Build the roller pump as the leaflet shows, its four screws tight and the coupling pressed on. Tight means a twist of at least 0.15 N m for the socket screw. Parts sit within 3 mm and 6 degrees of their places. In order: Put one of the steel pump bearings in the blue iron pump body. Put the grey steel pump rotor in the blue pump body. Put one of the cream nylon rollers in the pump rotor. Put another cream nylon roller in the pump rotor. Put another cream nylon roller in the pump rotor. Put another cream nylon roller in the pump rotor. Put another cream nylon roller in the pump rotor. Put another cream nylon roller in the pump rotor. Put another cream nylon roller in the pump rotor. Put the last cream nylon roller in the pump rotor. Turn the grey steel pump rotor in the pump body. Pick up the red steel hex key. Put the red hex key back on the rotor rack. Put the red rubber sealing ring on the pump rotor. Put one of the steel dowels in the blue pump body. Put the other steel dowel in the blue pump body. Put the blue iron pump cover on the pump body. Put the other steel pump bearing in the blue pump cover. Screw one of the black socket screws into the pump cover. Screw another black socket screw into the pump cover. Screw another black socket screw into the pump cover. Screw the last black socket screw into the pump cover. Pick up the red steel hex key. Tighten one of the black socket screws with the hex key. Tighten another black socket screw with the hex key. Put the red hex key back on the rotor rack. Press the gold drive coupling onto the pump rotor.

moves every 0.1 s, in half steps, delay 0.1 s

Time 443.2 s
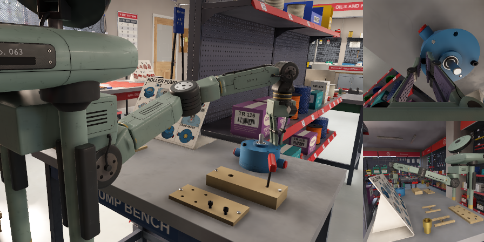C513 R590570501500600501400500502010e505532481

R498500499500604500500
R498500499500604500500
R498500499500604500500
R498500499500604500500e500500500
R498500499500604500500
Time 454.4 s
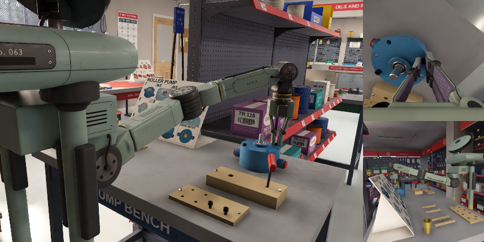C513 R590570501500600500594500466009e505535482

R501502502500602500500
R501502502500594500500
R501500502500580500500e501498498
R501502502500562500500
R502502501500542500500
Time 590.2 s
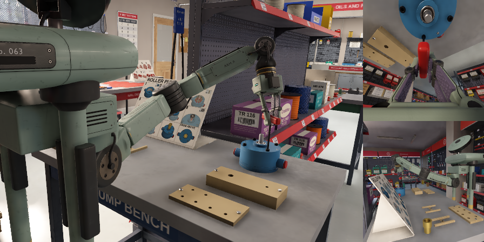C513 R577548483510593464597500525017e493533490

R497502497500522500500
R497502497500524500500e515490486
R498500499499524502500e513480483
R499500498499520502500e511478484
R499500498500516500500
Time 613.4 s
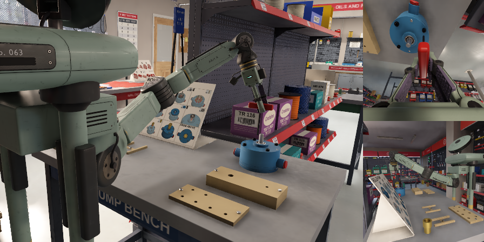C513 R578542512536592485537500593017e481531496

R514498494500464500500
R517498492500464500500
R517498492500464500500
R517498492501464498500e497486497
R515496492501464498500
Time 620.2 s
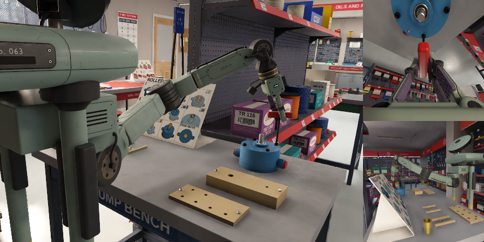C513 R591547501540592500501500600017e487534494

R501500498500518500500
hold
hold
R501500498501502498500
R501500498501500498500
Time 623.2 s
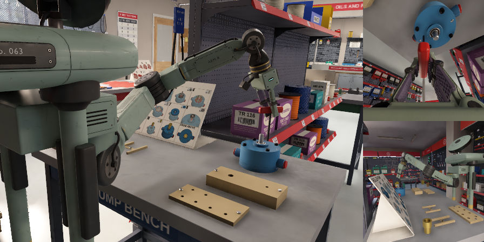C513 R577541491538591514465500594017e474526496

R464502508499478502500
R466504515499480502500e472490504
R468504518500480500500
R468502518500480500500
R470500518499482502500
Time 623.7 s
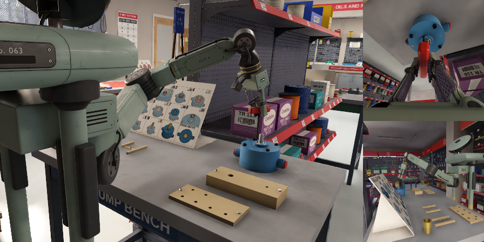C513 R568542494535591521448500585017e467525498

R472500519499484502500
R475502516500486500500
R477504514500486500500
R482506511500488500500
R490510507500490500500
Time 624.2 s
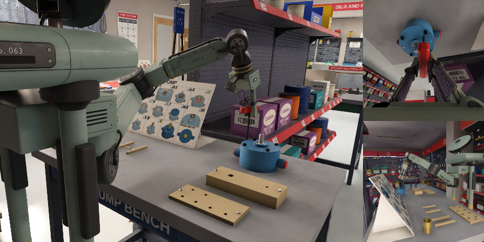C513 R561543499531591526437500577017e462525499

R495512503500492500500e492498500
R498510501
R498506501500498500500
hold
hold
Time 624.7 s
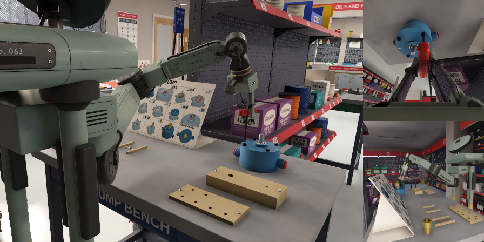C513 R561545499530591527434500575017e461525499

hold
R501502498
hold
R502504499
R502506499
hold
R500504500
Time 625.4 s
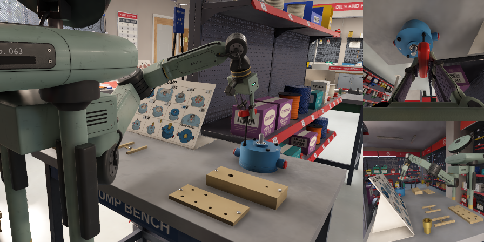C513 R561546499530591527434500575017e461525499

R500504500
R500506500
hold
R500502500501500498500
hold
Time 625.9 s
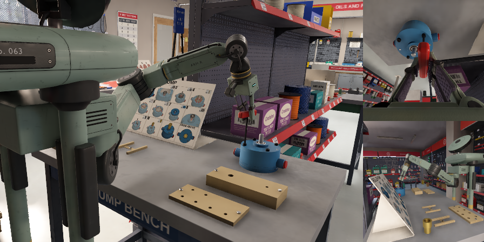C513 R561547499530591527434500575017e461525499

hold
R501504502
hold
R502506501
R502508501
hold
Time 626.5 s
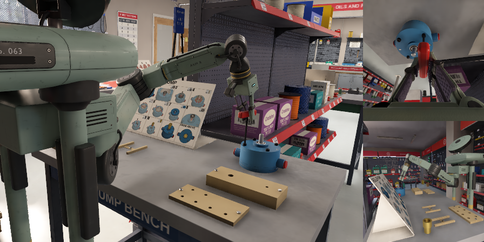C513 R561547499531591527434500575017e461526499

hold
hold
R502508501500506500500
R502508501500512500500
R502508501500520500500
R502508501500528500500
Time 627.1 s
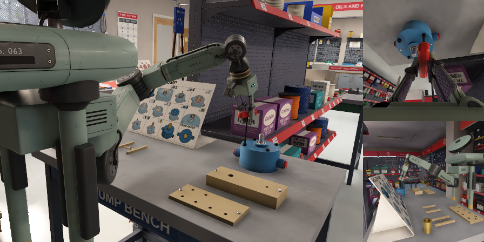C513 R561547498532591525438500579017e460527500

R502508501500530500500e489518509
R502504501500530500500
R501502498500530500500
R501502498500532500500
R502502499500532500500
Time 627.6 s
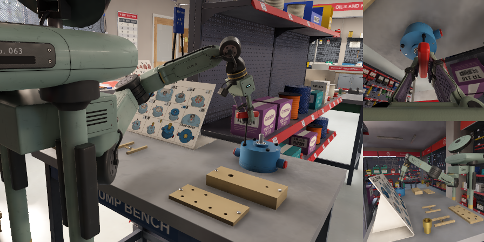C513 R561548498538591516462500593017e458532503

R502502499500530500500
R501502498500532500500e496514505
R501500498500534500500
R501500498500532500500
R501500498501532498500
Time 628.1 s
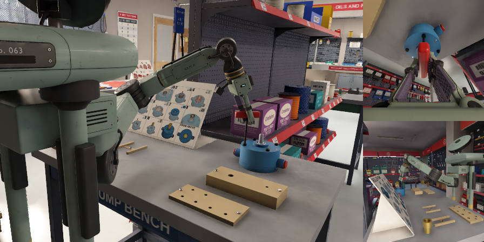C513 R561548498540591504488500599017e458536504

R501500496501534498500
R501500496500532500500
R501500496500528500500
R501502496501522498500
hold
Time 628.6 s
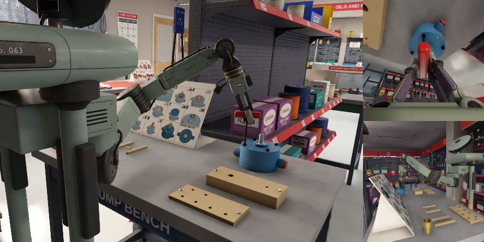C513 R561548498540591495513500599017e460540505

hold
R501502498500504500500
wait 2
R501502498500502500500
R501502498500498500500
R501500498500494500500e494494498
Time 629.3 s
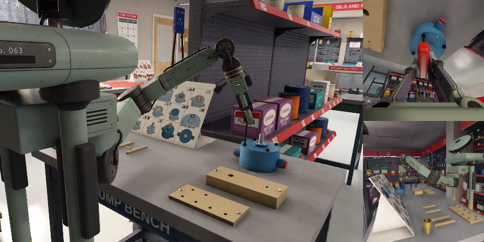C513 R561548498540591494515500599017e460540505

R500500500500492500500
R500500500498492499500
R500500500498494499500
hold
R500500500500498500500
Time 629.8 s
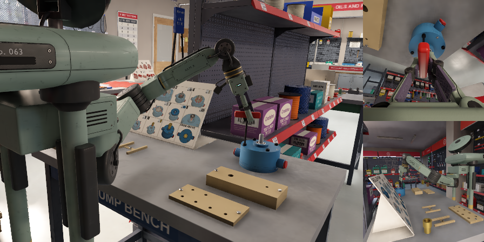C513 R561548498541591496510500600017e459539504

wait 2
R500498500
R500496500
R501492498
R502488499
R502484499500498500500
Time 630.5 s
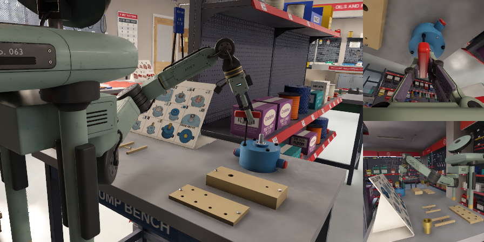C513 R561547497541591497509500600017e460538504

R501482498500494500500
R501480490500492500500
R501480484500488500500
R501490475500486500500
R503498470500484500500e497484495
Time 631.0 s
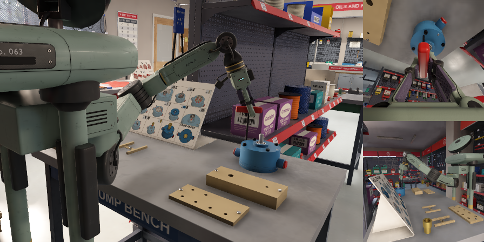C513 R562542495541591500502500600017e461534503

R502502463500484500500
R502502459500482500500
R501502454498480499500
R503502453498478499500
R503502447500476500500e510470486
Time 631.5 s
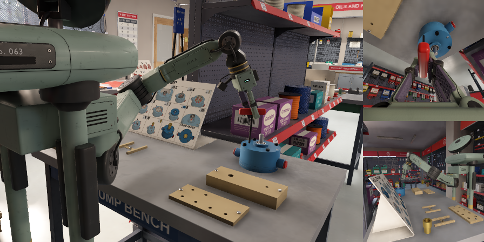C513 R562542484541591506485500599017e462530501

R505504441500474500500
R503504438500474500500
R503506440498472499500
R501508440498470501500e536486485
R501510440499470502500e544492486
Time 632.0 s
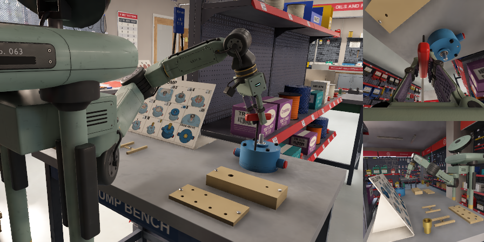C513 R563544469538591516460500592017e467523497

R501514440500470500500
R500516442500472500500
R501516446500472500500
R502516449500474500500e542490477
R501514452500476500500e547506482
